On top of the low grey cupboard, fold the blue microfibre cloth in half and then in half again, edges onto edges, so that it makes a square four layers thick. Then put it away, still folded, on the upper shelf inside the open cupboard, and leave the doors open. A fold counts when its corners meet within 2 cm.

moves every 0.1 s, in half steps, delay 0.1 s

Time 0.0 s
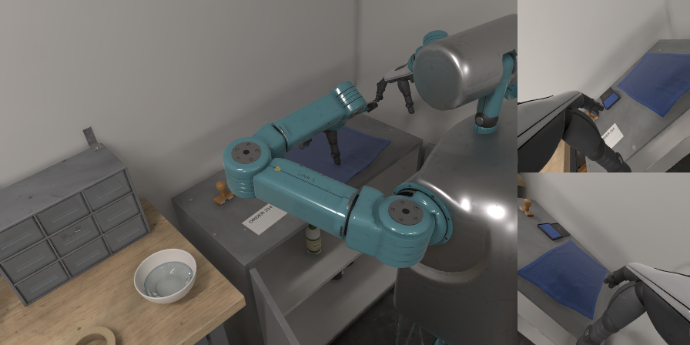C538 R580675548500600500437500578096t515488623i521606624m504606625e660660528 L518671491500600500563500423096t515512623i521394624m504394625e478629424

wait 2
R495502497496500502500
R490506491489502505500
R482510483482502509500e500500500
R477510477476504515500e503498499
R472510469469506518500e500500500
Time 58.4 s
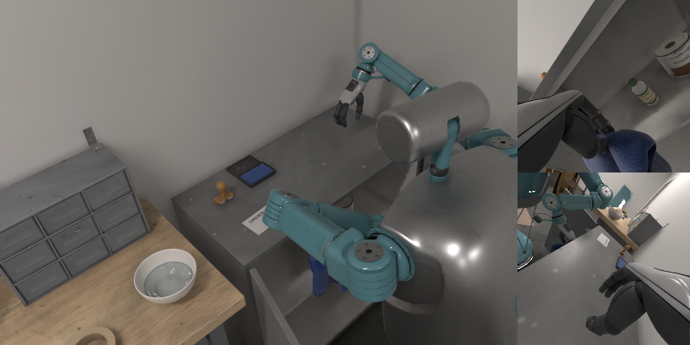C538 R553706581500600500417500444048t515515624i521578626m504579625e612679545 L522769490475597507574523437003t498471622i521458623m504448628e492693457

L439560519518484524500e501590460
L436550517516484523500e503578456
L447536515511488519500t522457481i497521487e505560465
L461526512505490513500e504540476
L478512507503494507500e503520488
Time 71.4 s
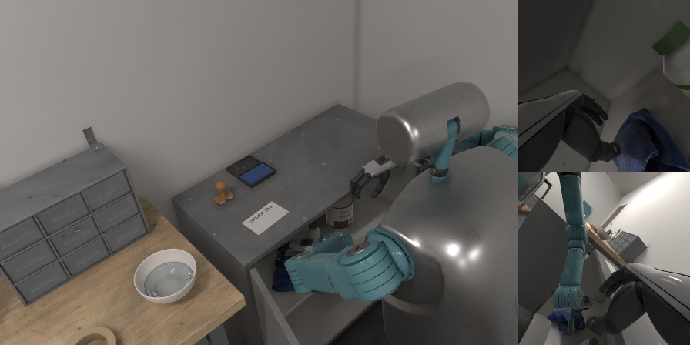C538 R553731512464593487413462470048t515515624i521578626m504579625e661707531 L492796506459591500587539469046t515483624i521423625m504423625e502729441

L523498480494490491500
L512498489
hold
L500502500
hold
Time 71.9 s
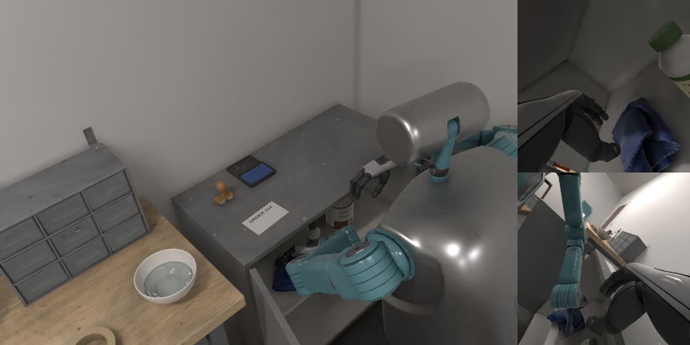C538 R553731512464593487413462469048t515515624i521578626m504579625e661707531 L496796502464593495590534472046t515483624i521423625m504423625e503730440

L503500499
L509500494503504507500
L518502488508508513500
L523504484510512517500
L525506481510512517500
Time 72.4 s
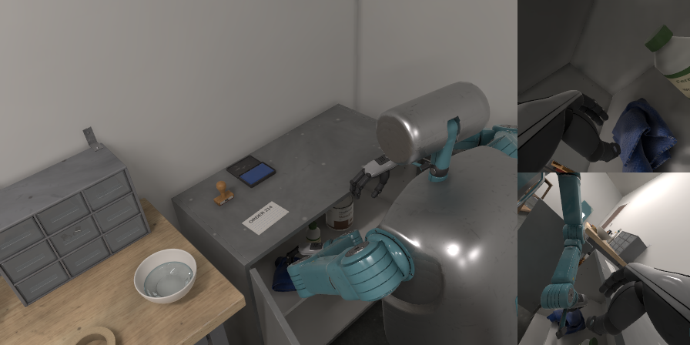C538 R553731512464593487413462469048t515515624i521578626m504579625e661707531 L499796501458591500587540470046t515483624i521423625m504423625e503732439

L525506481512512518500
L525504481512512518500e510510492
L521504483510512514500
L516504487507510512500
L508502491504504508500
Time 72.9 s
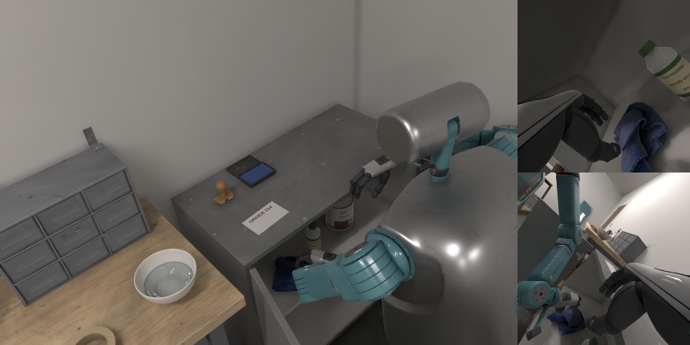C538 R553731512464593487413462470048t515515624i521578626m504579625e661707531 L504797496446583514576555466046t515483624i521423625m504423625e506735436

hold
L500500500500500500500
hold
L499502502
L494508508501494498500
L491514513504490498500
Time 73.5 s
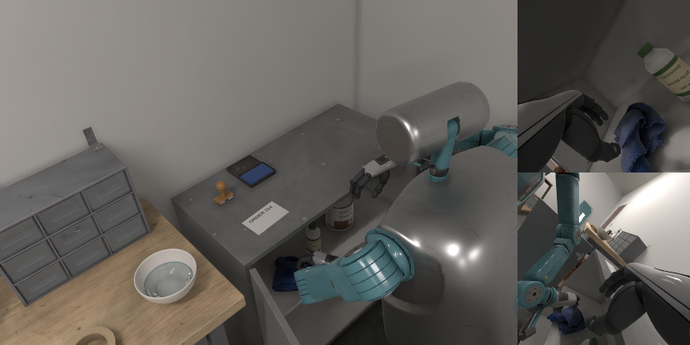C538 R553731512464593487413462469048t515515624i521578626m504579625e661707531 L505798496444581516574558466046t515483624i521423625m504423625e507736435

L492518516505488496500
L492522516505488496500
L492524512504490498500e537508503
L493524507e531510497
R500500500 L491520503e519508496
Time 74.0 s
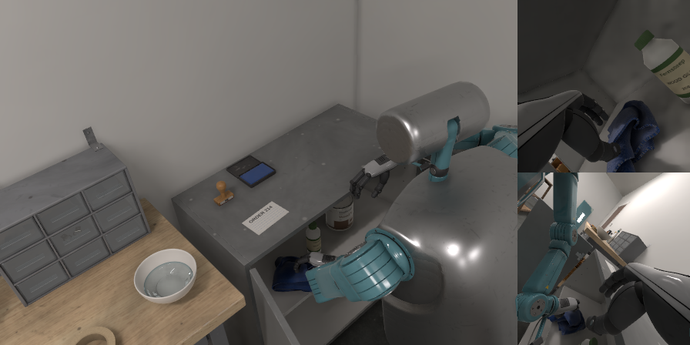C538 R553731512464593488413462469048t515515624i521578626m504579625e661707531 L503803500445582513579557476046t515483624i521423625m504423625e515737437

L488514504e511506495
L486508503e502504494
L483500503e496504495
L483500503e493502496
L485498504e493502496
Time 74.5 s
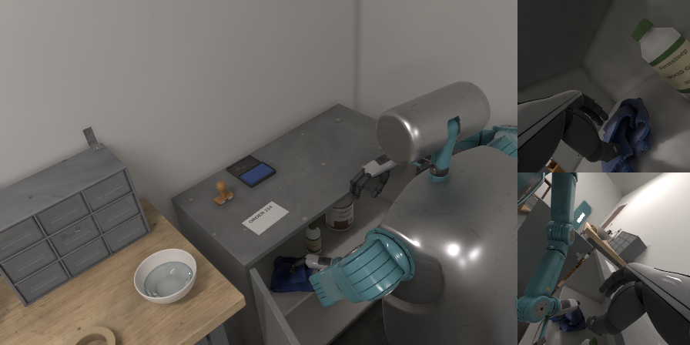C538 R553731512464593487413462470048t515515624i521578626m504579625e661707531 L499806501445582513579557476046t515484624i521423625m504423625e517739436

L489500502
Lt501500500
hold
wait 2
L502492504
L503488509502498501500
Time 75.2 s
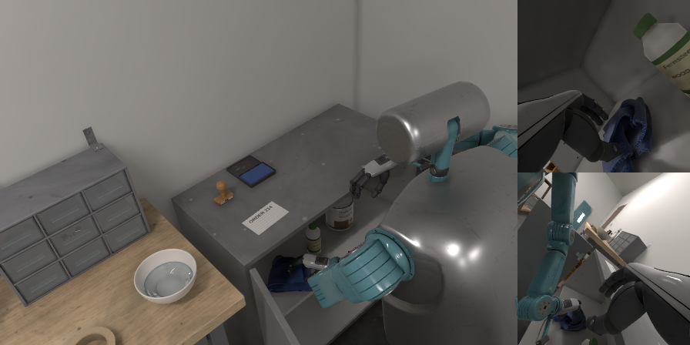C538 R553731512464593487413462469048t515515624i521578626m504579625e661707531 L497806501445582513579557476046t515484624i521423625m504423625e516739435

L497490515e513500506
L490494518e512500503
L487498513e503500502
L483498508
L479498503
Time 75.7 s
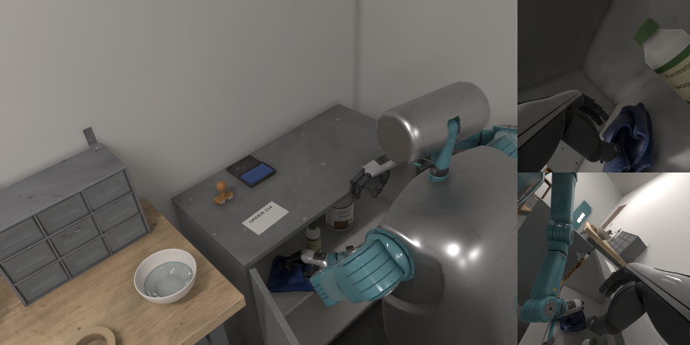C538 R553731512464593487413462470048t515515624i521578626m504579625e661707531 L495804505444582513579557477046t515484624i521423625m504423625e518739437

L482500502
L490500501
hold
hold
hold
L498506499
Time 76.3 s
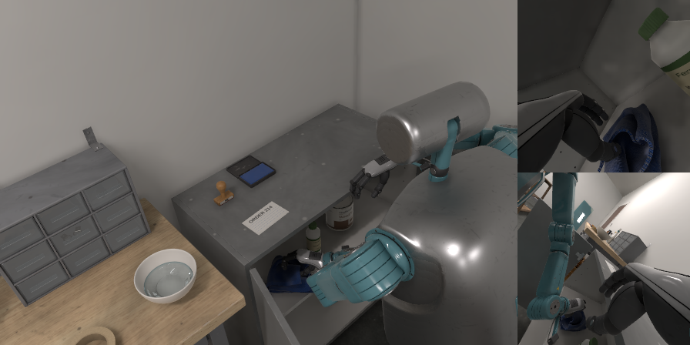C538 R553731512464593487413462469048t515515624i521578626m504579625e661707531 L492803505444582513579557477046t515484624i521423625m504423625e516738436

L496510499
L493510500500502500500
L490506501
L487506498
L487504501
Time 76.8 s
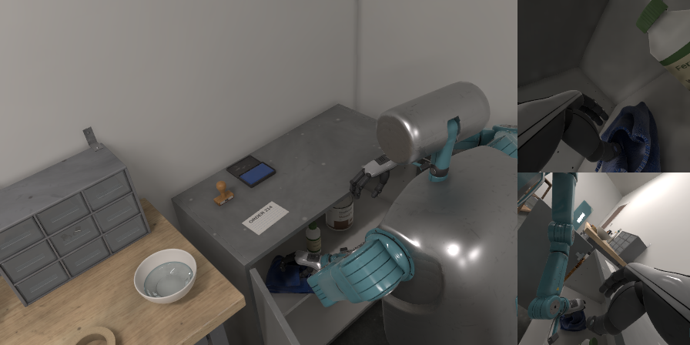C538 R553731512464593488413462469048t515515624i521578626m504579625e661707531 L490805505444582514578557476046t515484624i521423625m504423625e516738436

L493502500
hold
L498500499t499500500
hold
hold
L501500498t500496500i500504500m500504500
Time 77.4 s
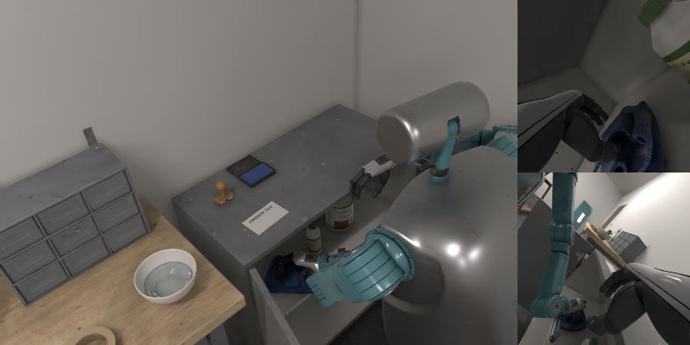C538 R553731512464593487413462470048t515515624i521578626m504579625e661707531 L489806505444582514578557476046t515483624i521423625m504423625e516738436

L504502498t500495500i500505500m500505500
L504502498i500505500m500505500
L504500498t500496500i500505500m500505500
L504500498t500496500i500505500m500505500
L505500496i500505500m500505500
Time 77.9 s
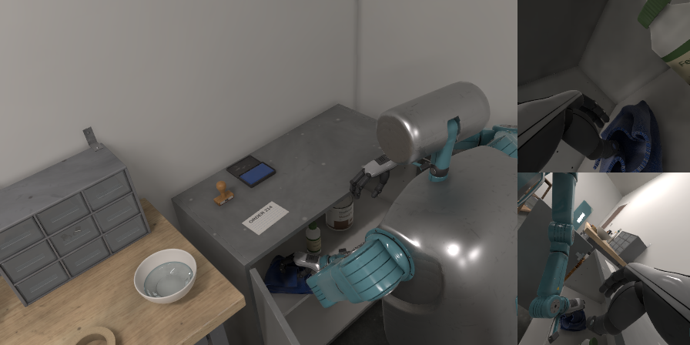C538 R553731512464593487413462470048t515515624i521578626m504579625e661707531 L490806504444582514578557476034t515478624i521429625m504429625e516739436

L505500496t500496500i500505500m500505500
L502500497t500496500i500505500m500505500
Lt500496500i500505500m500505500
Lt500495500i500505500m500505500
Lt500495500i500505500m500505500
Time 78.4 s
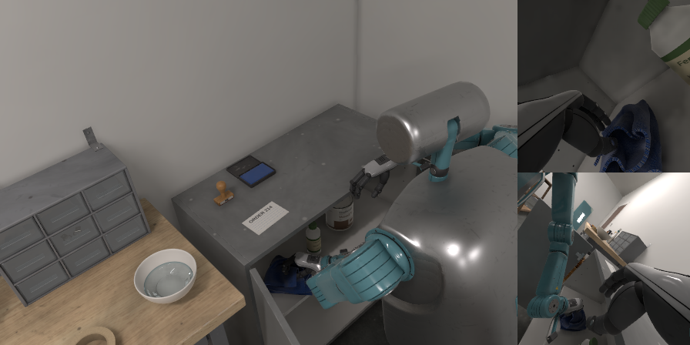C538 R553731512464593487413462470048t515515624i521578626m504579625e661707531 L491806503444582514578557476022t515473624i521437625m504437625e516739435

Lt500495500i500505500m500505500
Lt500495500i500505500m500505500
Lt500495500i500506500m500505500
Lt500495500i500506500m500505500
Lt500495500i500506500m500506500
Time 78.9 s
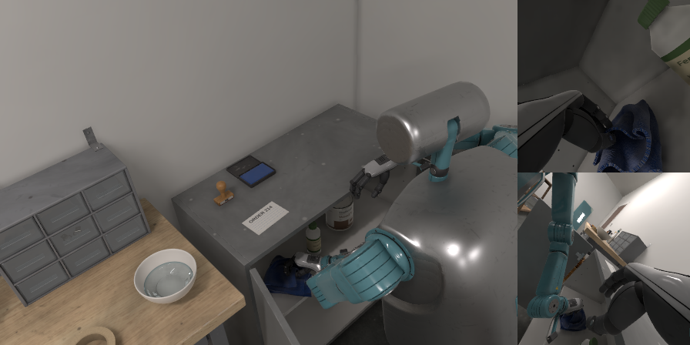C538 R553731512464593487413462470048t515515624i521578626m504579625e661707531 L491806504444582514578557476007t515466625i521444626m504444626e516739435

Lt500495500i500506500m500506500
Lt500495500i500506499m500506500
Lt500494499i500506498m500506499
Lt500494499i499504499m500502499
Lt502480493i498513494m500506496
L503488499497498501500t504466484i496523489m501511493
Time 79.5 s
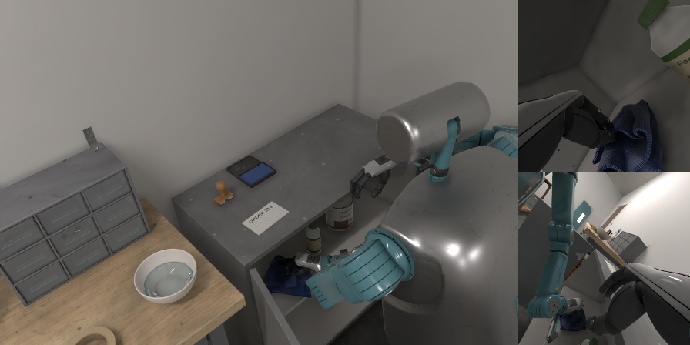C538 R553731512464593487413462470048t515515624i521578626m504579625e661707531 L491806504444582514578557476000t515464625i522449626m504450626e516739435

L507470497496498499500t506456475i496531483m502515491
L509458497494498498500
L509454497491498499500m502514492
L510450499491498499500e472488503
L511450498492498497500e472486505
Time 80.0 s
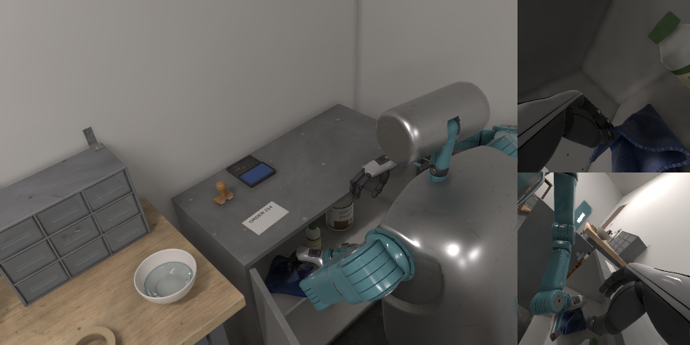C538 R553731512464593487413462469048t515515624i521578626m504579625e661707531 L493798503445583509579556475000t514461625i521450625m503453625e511738434

L511456498494498498500
L508464498493498500500
L506476499
hold
hold
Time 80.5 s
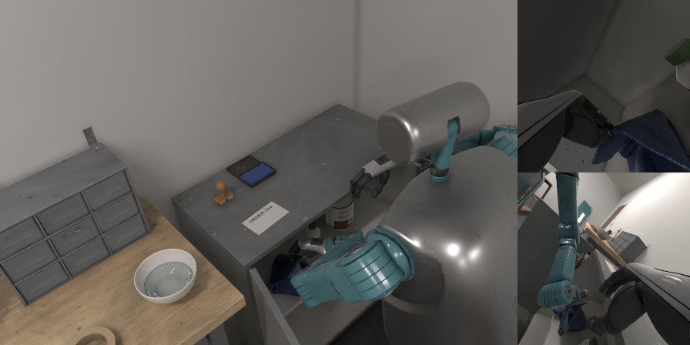C538 R553731512464593487413462470048t515515624i521578626m504579625e661707531 L495787502446584503580553472000t515461625i521450625m504452625e506735435

hold
hold
hold
R505486511502496494500 L519488493497498493500
R511472519502490489500 L538474487495498487500
R515462527500488486500 L552464484491498482500
